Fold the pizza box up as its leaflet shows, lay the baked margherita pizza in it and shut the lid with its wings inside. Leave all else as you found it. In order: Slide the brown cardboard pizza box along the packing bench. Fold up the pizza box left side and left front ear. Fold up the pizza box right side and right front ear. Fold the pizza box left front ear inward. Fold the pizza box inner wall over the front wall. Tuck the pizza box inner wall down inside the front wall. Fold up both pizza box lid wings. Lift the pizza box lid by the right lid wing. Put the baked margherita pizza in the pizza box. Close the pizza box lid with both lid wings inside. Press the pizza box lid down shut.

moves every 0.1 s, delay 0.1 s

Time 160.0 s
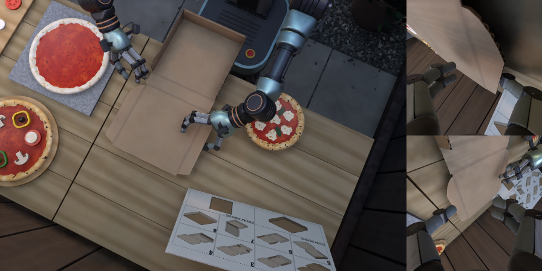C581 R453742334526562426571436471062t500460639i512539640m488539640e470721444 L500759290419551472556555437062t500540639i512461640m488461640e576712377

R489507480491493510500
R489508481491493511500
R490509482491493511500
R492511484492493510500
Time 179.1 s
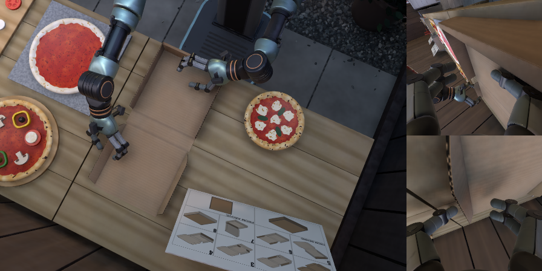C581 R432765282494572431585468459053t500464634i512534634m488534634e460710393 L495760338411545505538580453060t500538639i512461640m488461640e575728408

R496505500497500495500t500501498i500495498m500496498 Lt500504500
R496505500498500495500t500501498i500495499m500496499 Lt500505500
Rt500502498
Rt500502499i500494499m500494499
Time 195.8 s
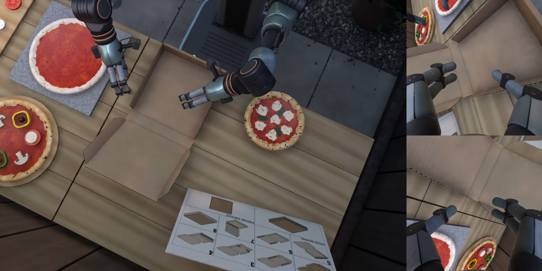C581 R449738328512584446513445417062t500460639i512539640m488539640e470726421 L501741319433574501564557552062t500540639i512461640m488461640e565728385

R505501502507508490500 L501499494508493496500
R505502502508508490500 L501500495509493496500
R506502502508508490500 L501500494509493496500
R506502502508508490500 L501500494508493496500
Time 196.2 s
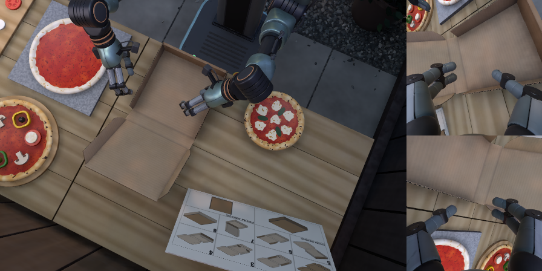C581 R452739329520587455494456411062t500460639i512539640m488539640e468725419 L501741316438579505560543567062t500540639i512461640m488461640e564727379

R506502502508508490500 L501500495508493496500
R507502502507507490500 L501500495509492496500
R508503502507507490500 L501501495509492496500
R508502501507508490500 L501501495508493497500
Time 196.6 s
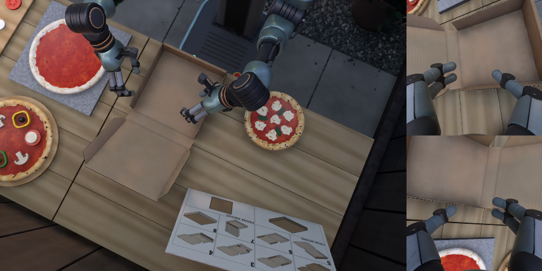C581 R454740329529588463477469408062t500460639i512539640m488539640e466724417 L501741314443581508554530579062t500540639i512461640m488461640e562726374

R508502500508508490500 L501501495508493497500
R508503499508508490500 L501501495509493496500
R508503499507507491500 L501501495508494496500
R505501500505505494500 L500500497505495497500
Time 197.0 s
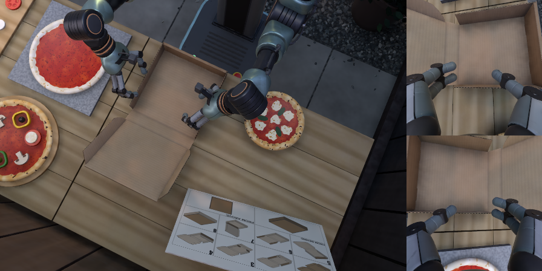C581 R457741328538587469462484409062t500460639i512539640m488539640e465724415 L501742311446583513546516587062t500540639i512461640m488461640e561724369

R502499501 L500500500502498499500
hold
hold
hold
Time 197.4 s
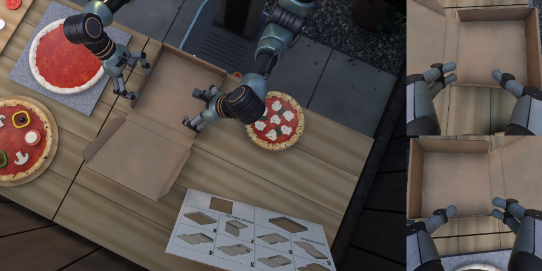C581 R458742328541586471457490410062t500460639i512539640m488539640e465723414 L501742310448584515543511590062t500540639i512461640m488461640e561723367

hold
R501500500
R501500500
hold
hold
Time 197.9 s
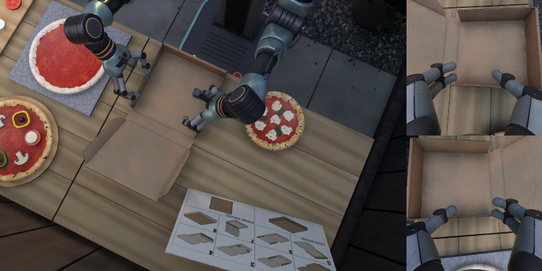C581 R459742328541586471458490410062t500460639i512539640m488539640e465723414 L501742310448584515543511590062t500540639i512461640m488461640e561723367

B499500502
B497501511
B493502524
L502498501 B488504538
R502498502500500500500 B484505551
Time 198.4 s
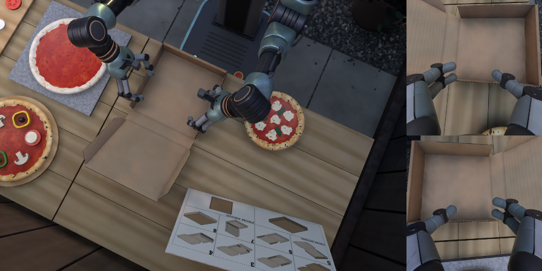C581 R463742326543586473461490409062t500460639i512539640m488539640e467723413 L506742310447584513540511591062t500540639i512461640m488461640e564723369

B482505561
R502499501 B480505567
B478505573
B477506573
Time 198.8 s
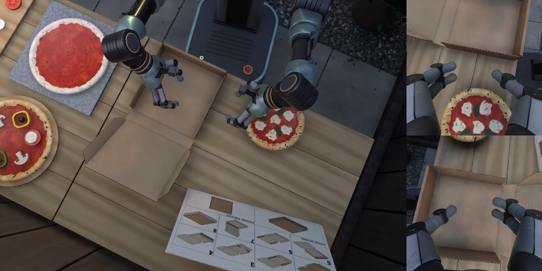C581 R485742322546586479475490404062t500460639i512539640m488539640e476723407 L530742313446584505526511596062t500540639i512461640m488461640e580723382

B478506571
B481505564
B483504556
B486504547
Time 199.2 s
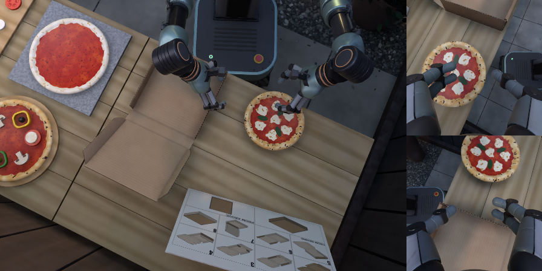C581 R517742322549586490496490401062t500460639i512539640m488539640e490723403 L563742323446584493505511599062t500540639i512461640m488461640e597723401

B490503533
B494501520
hold
hold
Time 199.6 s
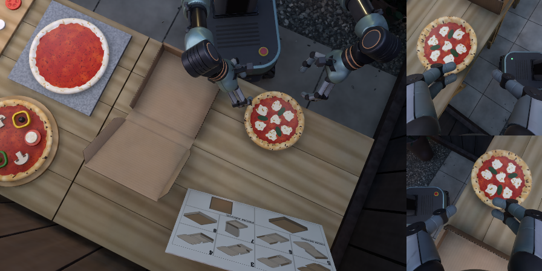C581 R535742325550586496509490401062t500460639i512539640m488539640e496723402 L580742332447584486492511599062t500540639i512461640m488461640e603723411

hold
hold
hold
hold
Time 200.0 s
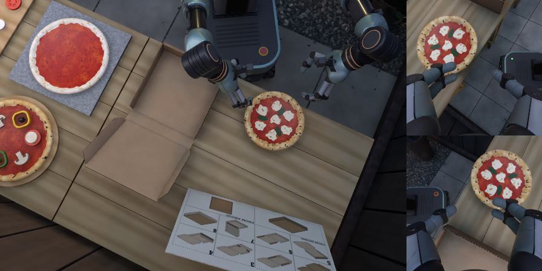C581 R535742325550586497510490401062t500460639i512539640m488539640e496723402 L580742332447584486491511599062t500540639i512461640m488461640e603723411

Lt500507502i500493502m500494502
Lt500526503i500474504m500474504
Lt500549495i500456498m500456498
Lt500551486i500449488m500449488
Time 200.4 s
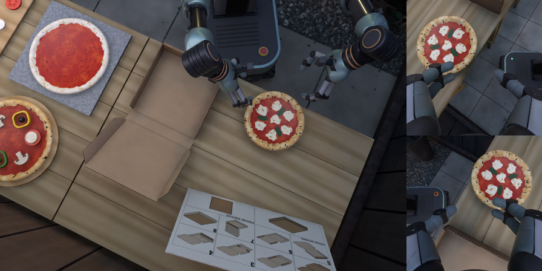C581 R535742325550586497510490401062t500460639i512539640m488539640e496723402 L580742332447584486491511599080t500549641i512452643m488452643e603723411

Lt500534485i500465487
Lt500516490i500481490m500481489
Lt500509493i500491494m500491494
Lt500504496
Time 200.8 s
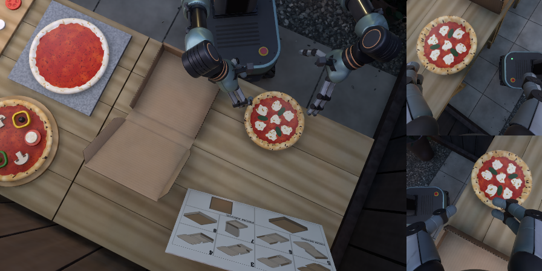C581 R535742325550586497510490401062t500460639i512539640m488539640e496723402 L580742332447584486491511599126t500594632i512404633m488404633e603723411

Lt500502497
Rt500493502i500507502m500507502
Rt500474503i500526504m500526504
Rt500453495i500544498m500544498
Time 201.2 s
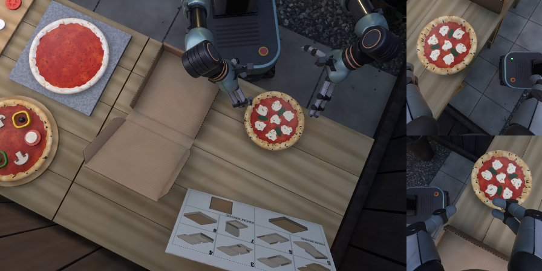C581 R535742325550586497510490401065t500459639i512541641m488540640e496723402 L580742332447584486491511599126t500601626i512398629m488397628e603723411

Rt500450487i500551488m500551488
Rt500465485i500534487m500534487
Ri500519489m500518490
Rt500490493i500509494m500509494
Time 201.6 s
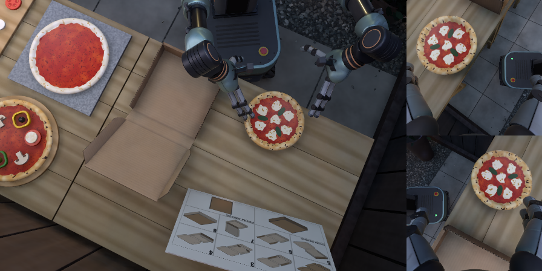C581 R535742325550586497510490401126t500408633i512594635m488594634e496723402 L580742332447584486491511599126t500601626i512398629m488397629e603723411

Rt500495495
R500499500t500500499i500496502m500497501 L500499500t500498502i500503502m500503502
R502499492500500501500t500501500i500498501m500497502 L500499492501500499500t500499501i500501501m500502501
R504500482501500502500t500507505i500494505m500493505 L500500481502500498500t500493505i500505504m500505504
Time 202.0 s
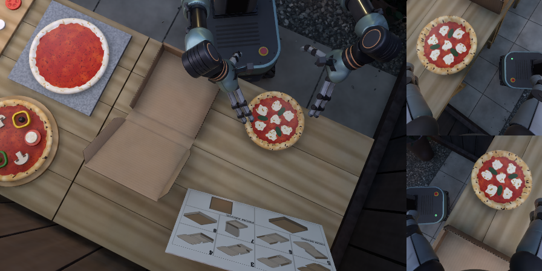C581 R535742325550586497510490401126t500399627i512601630m488600630e496723402 L580742332447584486491511599126t500601626i512398629m488398629e603723411

R506502478502500503500t500501501i500499500m500499500 L499501476502500498500t500497503i500504502m500504502
R506503477502500503500t500506504i500494504m500494504 L499502477502500498500t500494505i500505503m500504503
R506503479502500503500t500499500i500501499m500501499 L499503480502499497500t500501500i500499499m500499499
R506503483501500502500t500500501i500501499 L499504483502499497500t500497502i500502501m500503501
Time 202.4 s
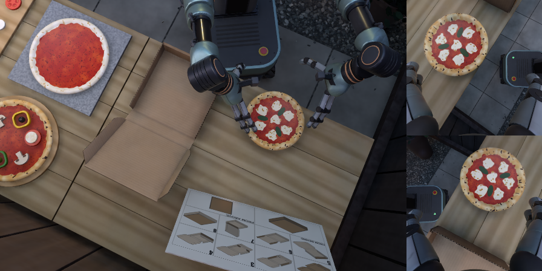C581 R537743315547588499510494401126t500403630i512596633m488594634e499718393 L580743322450586489492508599126t500596630i512404633m488403633e602718402

R506503485501501502500 L498504484502500498500t500502499i500500499m500501500
R505505486501501503500 L498505484502500498500t500501499
R505506486501500503500 L497507485502499497500i500499499
R505507488502500503500 L497508487502499497500m500499499
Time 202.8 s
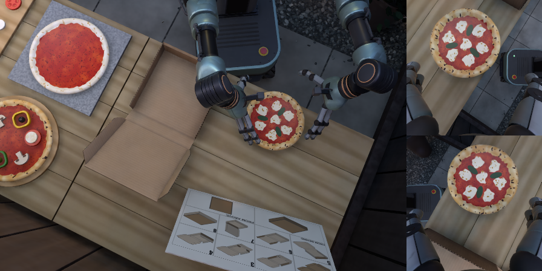C581 R540746308544590501510497401126t500403630i512596632m488596633e501713386 L579745314453588492492504600126t500596631i512405633m488405633e602713394

R505508490502500503500 L496508490502500497500
R504510492501500503500 L496509492502500497500
R505513493501501503500 L496513493502500498500
R505516495501501503500 L497516494502500498500
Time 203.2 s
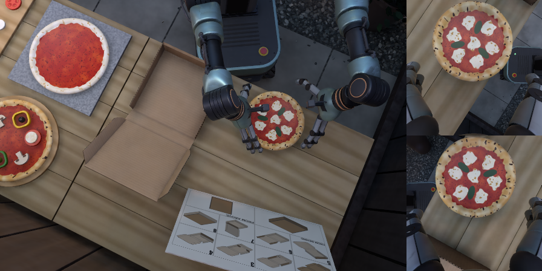C581 R542750303540592504510500401126t500403631i512596632m488596633e503708380 L577749309457590496491501600126t500597630i512405633m488405633e600708388

R505518497501500502500 L497518496
R505517500 L496517498
R504512502 L495513501
R503506502 L496506501
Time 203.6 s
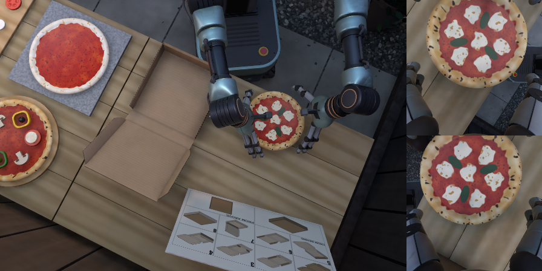C581 R544758301537593506510502401126t500403631i512596632m488596633e504705377 L576757306458591498491499600126t500597630i512405633m488405633e600705385

R502501501 L498501501
L499499501
hold
hold
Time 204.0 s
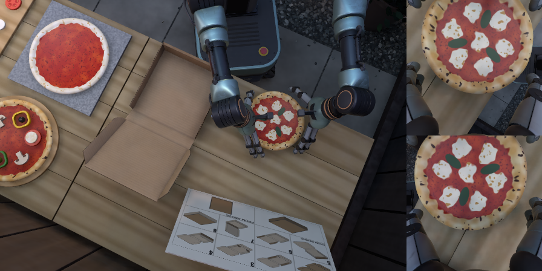C581 R545760301537593506510502400126t500403631i512596632m488596633e505705377 L575759306458591497491499600126t500597630i512405633m488405633e599705385

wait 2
R500498502 L500499502
L500499503
hold
R500499502
hold
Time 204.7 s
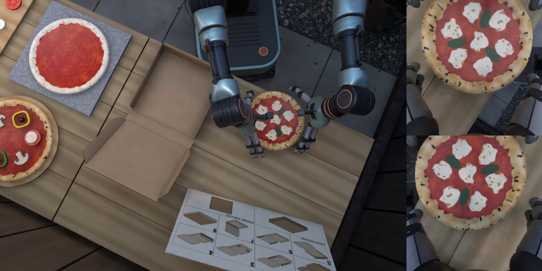C581 R545760301537593505510502400126t500403631i512596632m488596633e505705377 L575759307458591497491499600126t500597630i512405633m488405633e599705385

Rt500504503i500497501m500497501 Lt500499502i500503502m500503502
R500499502t500513510i500489508m500489508 Lt500490508i500511508m500511508
R500500503t500513510i500488509m500488509 L499499501t500488509i500512508m500512508
R500500503t500507505i500489507m500489507 Lt500487509i500510506m500510506
Rt500506503i500492504m500493504 Lt500495503i500507504m500507504
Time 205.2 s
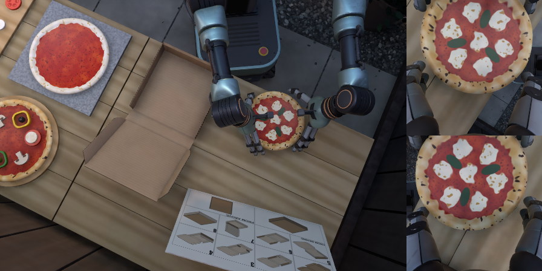C581 R545760301537593506510502400126t500413638i512588638m488588639e505705377 L575759307458591497491499600126t500589636i512413639m488413639e599705385

Rt500504502i500497501m500498501 Lt500496503
Rt500508504i500494503m500497502 Lt500499500i500501500m500501500
Rt500511505i500491504m500494502 L500499501t500495503i500504502m500502501
Lt500491504i500507503m500505502
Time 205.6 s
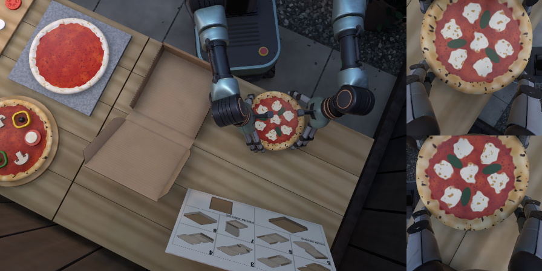C581 R545760302537593506510502400126t500417640i512585640m488581643e505705378 L575759307458591497491499600126t500584640i512417641m488419642e599705385

Rt500510505i500489505m500495502 Lt500491504
Rt500510505i500488506m500496502 Lt500490504i500509504m500506502
Rt500507503i500490505m500499501 Lt500488505i500513506m500507503
Rt500505503i500492505m500501500 Lt500492504i500510505m500503502
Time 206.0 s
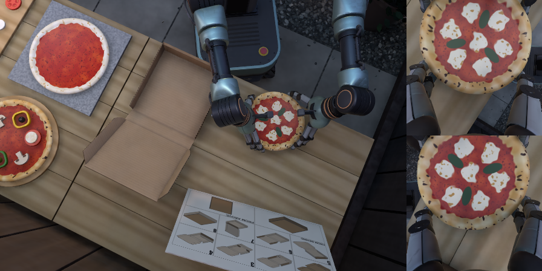C581 R545760302537593506510502400126t500418642i512585640m488574645e505705378 L575759307458591497491499600126t500581641i512417641m488425644e599705385

Rt500503502i500492504m500503499 Lt500495503i500508505m500499501
Rt500502502i500493504m500503499 Lt500497502i500507504m500496499
Rt500503501i500493503m500503499 Lt500498501i500506503
Rt500503501i500494503m500503499 Lm500497498
Lt500498501i500505502m500497499
hold
L499499502500500499500t500498501i500504502
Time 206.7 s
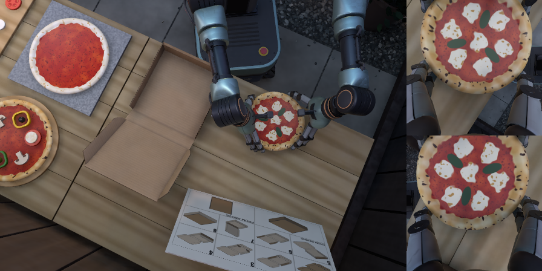C581 R545760301537593505509502400126t500417641i512585641m488579644e505705378 L575759306458591497491499600126t500583641i512417642m488422644e599705385

R501498502 L499498502
R501497502 L499497501500500500500m500499499
R501495502 L499495501
R501493502 L499493501
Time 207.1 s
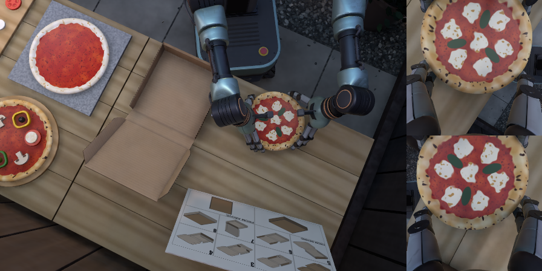C581 R545760301537593505509502400126t500417641i512584641m488579644e505706378 L575759306459591497491499600126t500584641i512417642m488421644e599705385

R501491502 L499491501t500497502m500501500
R501491502 L498490501t500495502i500505502m500502501
R501493501 L498493501t500494503
Lm500502501
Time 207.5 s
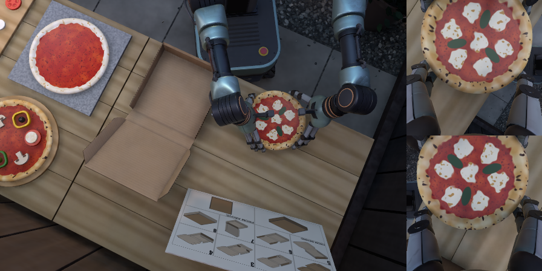C581 R545757301537593505509502400126t500417641i512585641m488579644e505706378 L575756307459591497491499600126t500583641i512417642m488422644e599705386

Lt500494503i500507503m500503501
R501498502 Li500508504
L499497501m500501501
R501495503 L499493502t500496502i500506503m500499500
R501490504 L499490503t500497501m500498499
